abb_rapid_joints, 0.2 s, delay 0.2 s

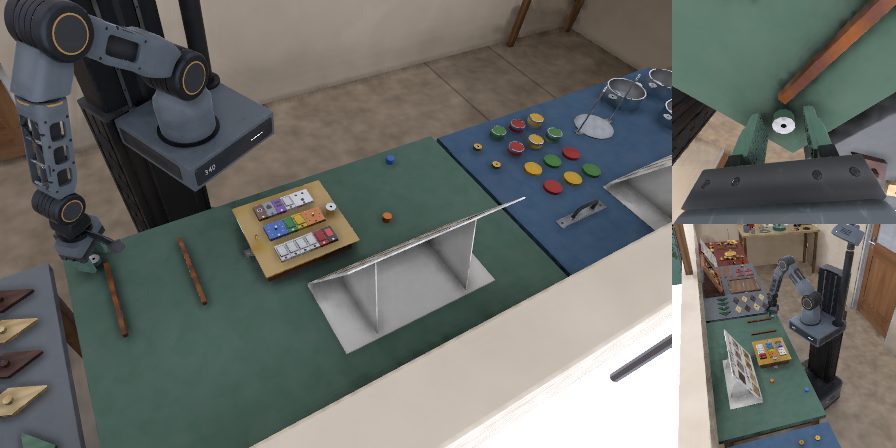R joints 81 42 120 -1 18 -109, 115 -373 23, 0 0 -100, 47 -88 0, 46. Torso joints 568. Base. Camera 878 -543 919, -33 53 -78, 80 59 6
MoveAbsJ [81.5,42.2,119.6,-0.7,18.0,-108.9], vmax, fine, tool0;
g_MoveTo 45.9;
Set_torso [568.3];
Set_base [0.0,0.0,0.0];

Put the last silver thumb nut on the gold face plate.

g_MoveTo 15.9;
